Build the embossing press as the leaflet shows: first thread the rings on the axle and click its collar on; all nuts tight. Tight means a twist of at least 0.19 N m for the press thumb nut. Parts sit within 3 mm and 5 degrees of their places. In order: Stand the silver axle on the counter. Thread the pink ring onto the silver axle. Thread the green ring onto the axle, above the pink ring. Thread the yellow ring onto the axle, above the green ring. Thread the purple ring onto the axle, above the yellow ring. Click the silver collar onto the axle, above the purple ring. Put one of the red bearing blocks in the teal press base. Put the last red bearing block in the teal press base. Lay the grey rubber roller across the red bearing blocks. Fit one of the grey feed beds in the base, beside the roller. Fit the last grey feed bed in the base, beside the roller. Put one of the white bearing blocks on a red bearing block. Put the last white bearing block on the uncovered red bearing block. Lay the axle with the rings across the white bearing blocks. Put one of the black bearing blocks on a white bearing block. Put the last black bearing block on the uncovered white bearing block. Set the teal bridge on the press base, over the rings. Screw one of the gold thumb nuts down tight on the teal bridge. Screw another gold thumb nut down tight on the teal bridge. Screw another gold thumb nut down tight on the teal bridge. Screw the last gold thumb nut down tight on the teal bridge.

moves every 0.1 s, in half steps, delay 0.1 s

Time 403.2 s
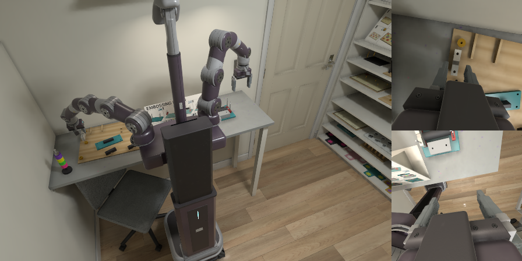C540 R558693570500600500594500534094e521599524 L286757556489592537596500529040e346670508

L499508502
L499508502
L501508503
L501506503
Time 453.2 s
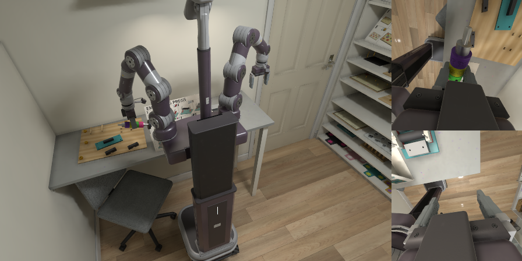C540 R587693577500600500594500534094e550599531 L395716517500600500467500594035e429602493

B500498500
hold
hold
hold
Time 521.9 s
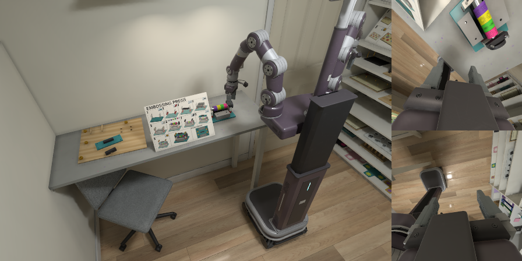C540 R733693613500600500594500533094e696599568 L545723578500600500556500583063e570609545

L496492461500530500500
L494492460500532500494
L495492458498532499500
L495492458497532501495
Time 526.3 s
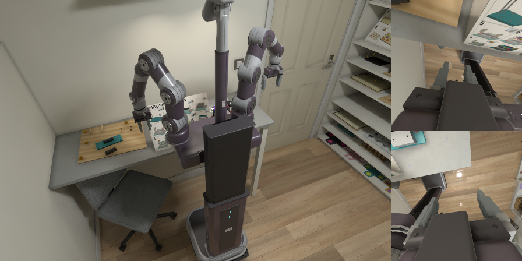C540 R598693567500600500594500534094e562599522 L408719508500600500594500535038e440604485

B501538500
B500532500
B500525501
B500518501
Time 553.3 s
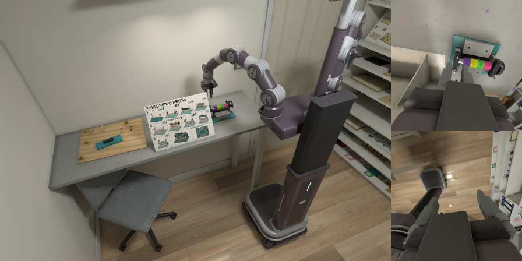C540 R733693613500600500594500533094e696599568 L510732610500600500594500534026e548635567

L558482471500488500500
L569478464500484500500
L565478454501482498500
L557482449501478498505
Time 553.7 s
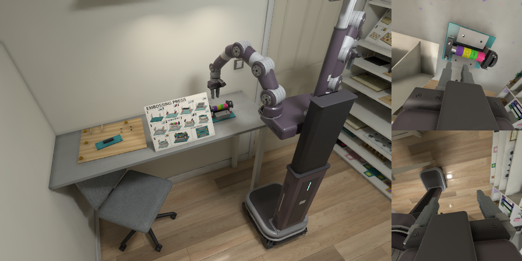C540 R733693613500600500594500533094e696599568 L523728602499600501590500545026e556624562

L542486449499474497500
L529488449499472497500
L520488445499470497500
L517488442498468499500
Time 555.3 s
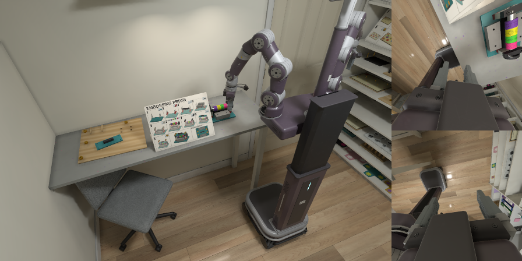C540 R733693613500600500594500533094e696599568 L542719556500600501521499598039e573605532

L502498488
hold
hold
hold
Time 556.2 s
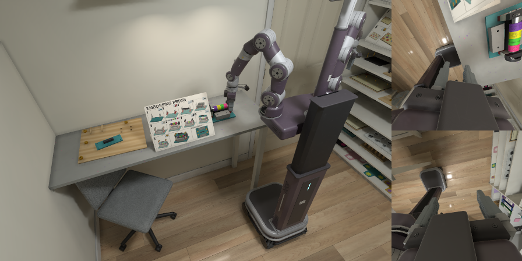C540 R733693613500600500594500534094e695599567 L541718554500600500518500598036e573604531

B502518500
B502524500
B503530500
B504536500
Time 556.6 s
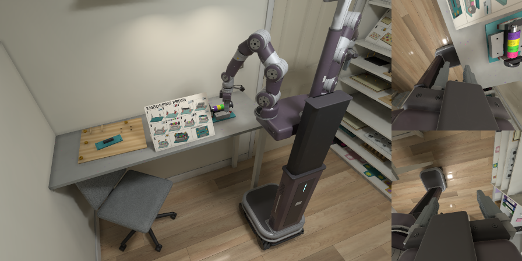C540 R722693610500600500594500534094e684599565 L531718552500600500518500598036e563604528

B504541500
B504546500
B505551500
B506555500
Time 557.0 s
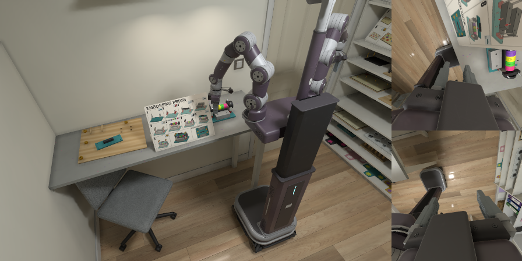C540 R703693605500600500594500533094e665599560 L512718547500600500518500598036e543604523

B506559500
L496500499 B506562500
B507565499
B507567500
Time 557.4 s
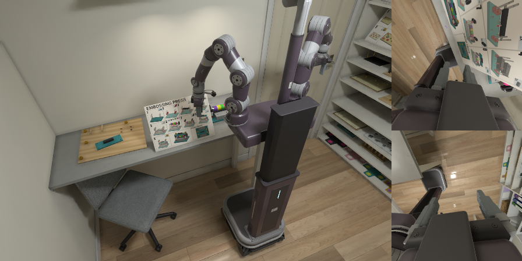C540 R676693599500600500594500533094e639599554 L485718541500600500518500598036e517604517

B507570500
B507571500
B507571500
B507572500
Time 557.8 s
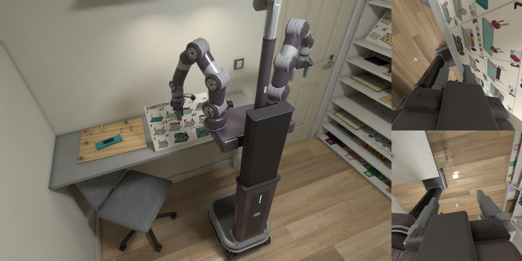C540 R645693591500600500594500533094e608599546 L454718533500600500518500598036e486604509

B507572500
B507570500
B507569500
B507568500
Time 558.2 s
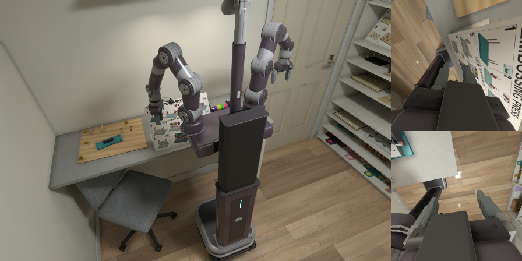C540 R615693584500600500594500533094e577599538 L423718526500600500518500598036e456604502

B507565499
B507562499
B506558500
B505554500
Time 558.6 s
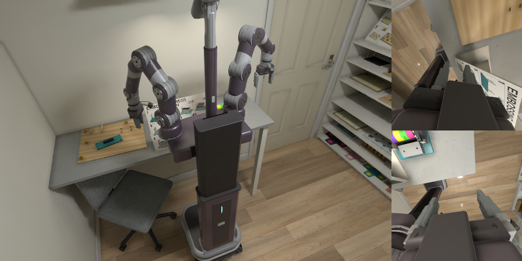C540 R587693577500600500594500533094e550599532 L396719519500600500519500598036e429604495

B505550500
B505545500
B504540500
B503535500
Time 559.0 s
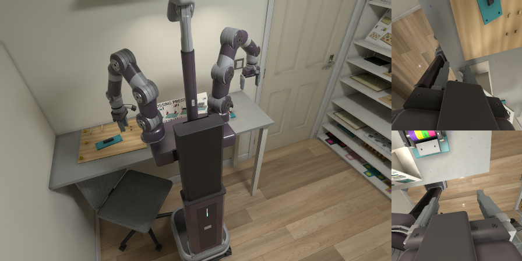C540 R567693572500600500594500533094e531599527 L376719514500600500519500598036e409604491

B503530500
B502524500
B502517500
B501511500
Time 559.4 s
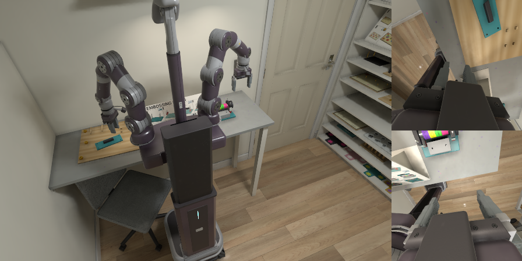C540 R556692569500600500594500533094e520599524 L365719512500600500519500598036e398604488

hold
hold
hold
hold
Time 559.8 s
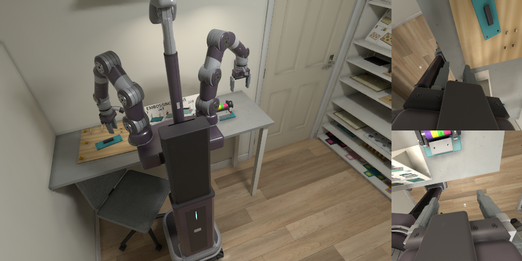C540 R556693569500600500594500533094e519599524 L365718511500600500519500598036e397604488

hold
hold
L487508508500494500500
L474516521500486500500
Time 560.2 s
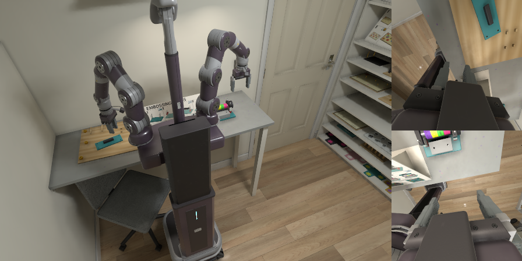C540 R556693569500600500594500533094e519599524 L364719512500600500517500599036e396605489

L464524533500478500500
L457530541500472500500
L454532544500470500500
L454532544502470501500
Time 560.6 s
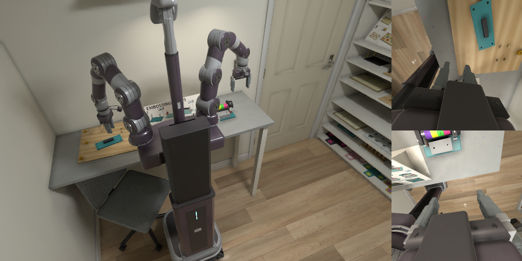C540 R556693569500600500594500533094e519599524 L355725521501600499497501600036e386611497

L454530544501470503500
L452530543501470503500
L454532544502470501500
L454534544502470501500
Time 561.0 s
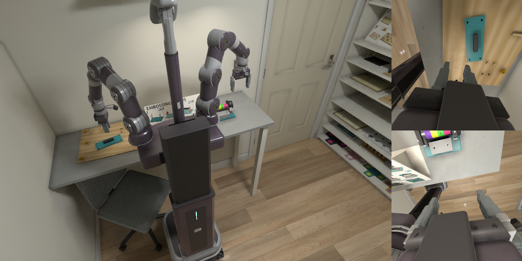C540 R556693569500600500594500533094e519599524 L345733531501600500475501597036e376619505

L457538543501472503500
L460546538501474503500
L466554533502474501500
L474558529502476501500
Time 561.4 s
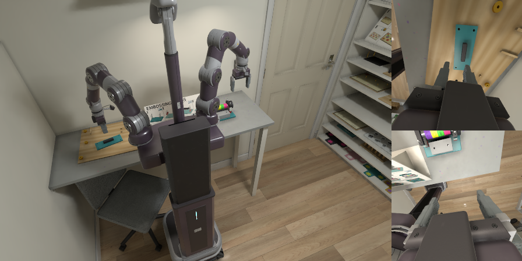C540 R556693570500600500594500533094e519599524 L336743539501600499455501589036e368631513

L484564518501486503500
L491566508
L497550501
L501532498
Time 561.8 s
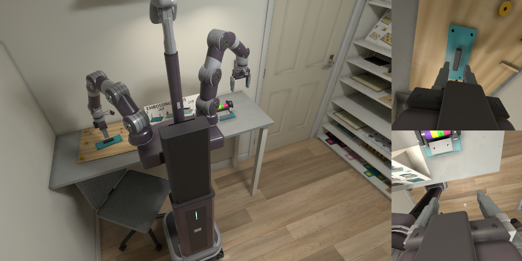C540 R556693570500600500594500533094e519599524 L334757542501600499449501586036e363642517

L501514496
hold
hold
hold
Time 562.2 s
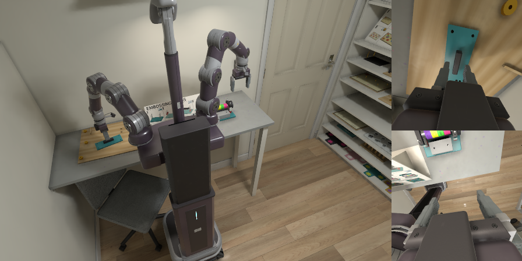C540 R556693569500600500594500533094e519599524 L334759542500600500450500586036e363643518

R498508512500500500491
R494520525500500500476
R491532541
R490540551502500501485
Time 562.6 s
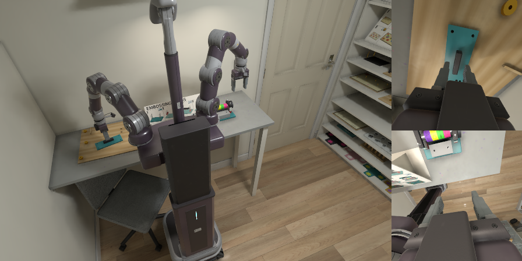C540 R555697575500600499594500533070e521601529 L334759542500600500450500586036e363643518

R489542553
R489542553502500501484
R489542553
R488542555503500499485
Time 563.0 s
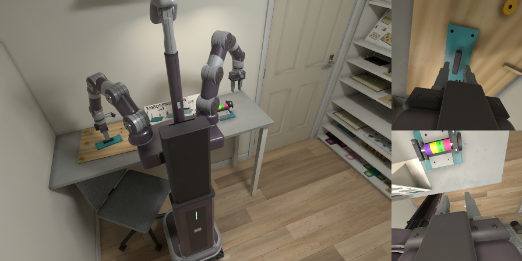C540 R552707587500600499594501533039e525607541 L334759542500600500450500586036e363643518

R488542555
R488540555502500501485
R488540555
R488542555502500501492
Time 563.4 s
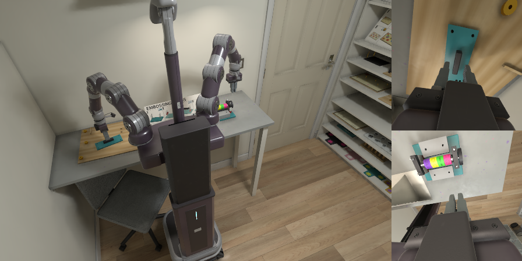C540 R549716600500600499594500533008e526615552 L334759542500600500450500586036e363643518

R487544553
R488546549
R489550547
R490552543
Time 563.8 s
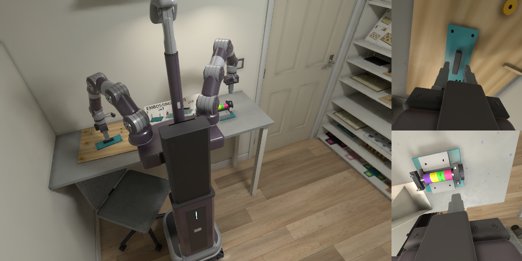C540 R547727612500600499594501533000e527625563 L334759542500600500450500586036e363643518

R492558531
R494562517
R496548507
R499530502
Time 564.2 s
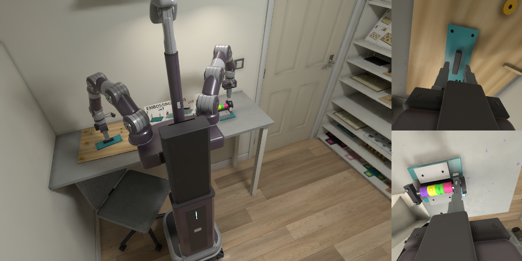C540 R545740617500600499594501533000e528634569 L334759542500600500450500586036e363643517

R501512498
hold
hold
hold
hold
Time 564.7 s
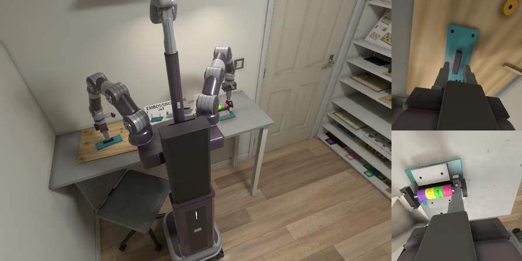C540 R545741617500600500594500533000e528635570 L334759542500600500450500586036e363643518

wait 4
R501500496
R501504496
R499508497
R499508497
R501508498
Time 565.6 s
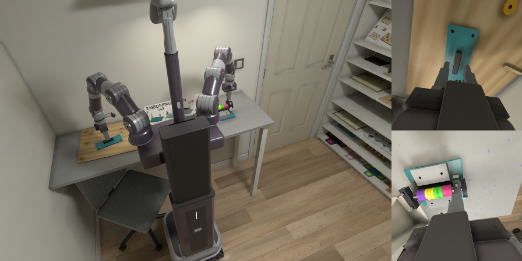C540 R545743617500600500594500533000e528636570 L334759542500600500450500586036e363643518

R501508498
R501508498
R499508497
R499508497
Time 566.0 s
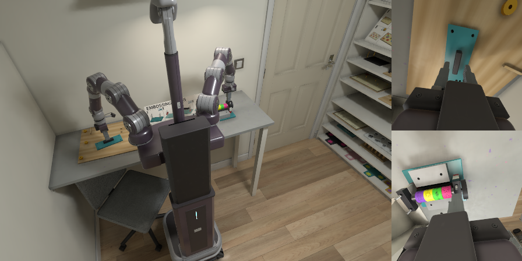C540 R545745617500600500594500533000e528638571 L334759542500600500450500586036e363643518

R501508498
R501510498
R501510496
R499508497
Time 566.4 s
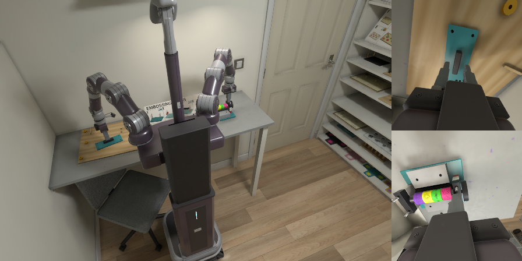C540 R545747617500600500594500533000e529640572 L334759542500600500450500586036e363643518

R499508497
R499506497
hold
hold
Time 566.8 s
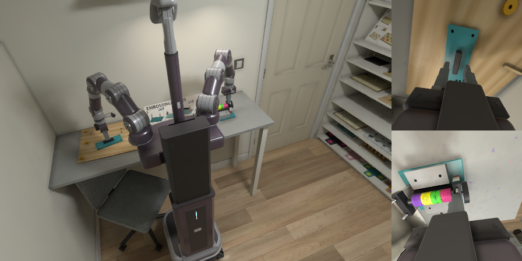C540 R545749617500600500594500533000e529641572 L334759542500600500450500586036e363643518

hold
R501498498
R503498499
R504498499
hold
R503498499
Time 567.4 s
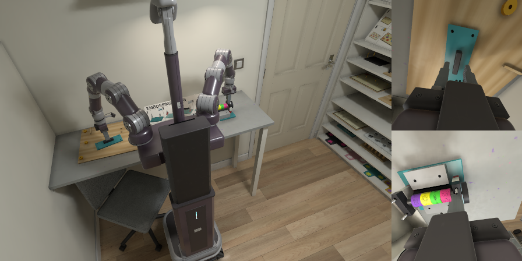C540 R546749617500600500594500533000e529641572 L334759542500600500450500586036e363643518

R503498499
R504498499
hold
R504498499
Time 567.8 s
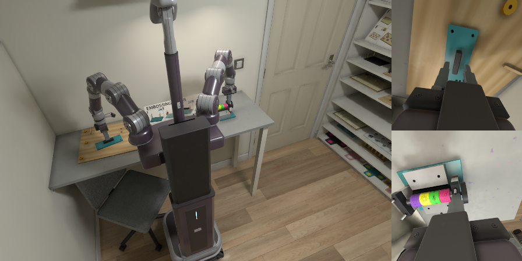C540 R546749617500600500594500533000e529641572 L334759542500600500450500586036e363643518

hold
R503498499
R503498497
R503498497
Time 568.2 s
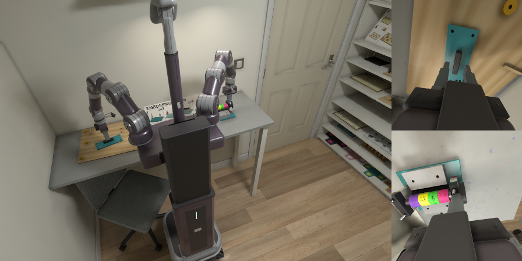C540 R547749617500600500594500533000e530641572 L334759542500600500450500586036e363643518

R504498499
hold
R504498499
hold
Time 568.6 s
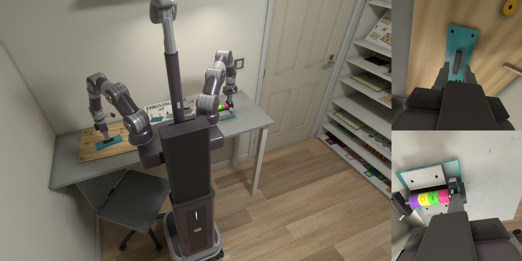C540 R547749617500600500594500533000e530642572 L334759542500600500450500586036e363643517

hold
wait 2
R499498497
R497498497
R497490497
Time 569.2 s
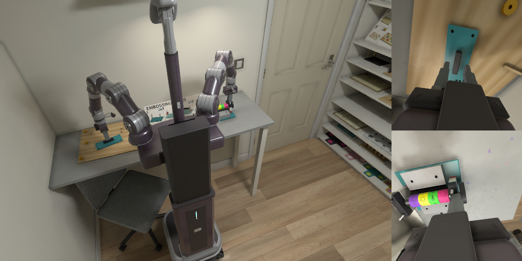C540 R547749617500600500594500533000e530641572 L334759542500600500450500586036e363643518

R499478497
R499466496
R499458496
R501454498
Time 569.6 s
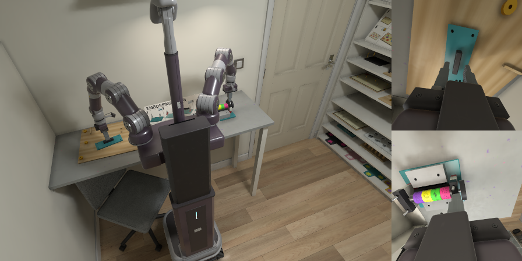C540 R547743617500600500594500533000e529637570 L334759542500600500450500586036e363643518

R499450496
R501438492
R504426482500500500517
R506430462
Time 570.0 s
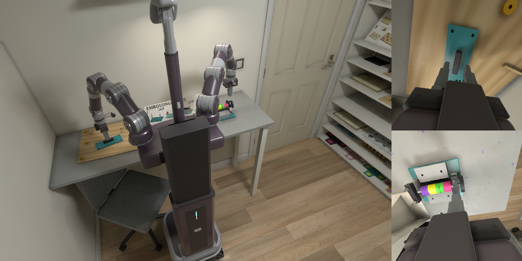C540 R547730616500600501594500533017e528628565 L334759542500600500450500586036e363643518

R510440444498500499514
R513446435
R514448431498500499515
R514450431
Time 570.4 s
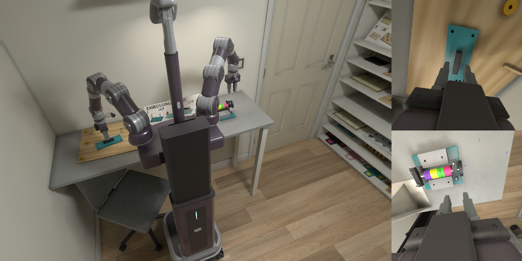C540 R550717603501600501594499533046e527616553 L334759542500600500450500586036e363643518

R514450431499500502514
R512450430
R512450430498500499515
R512452430
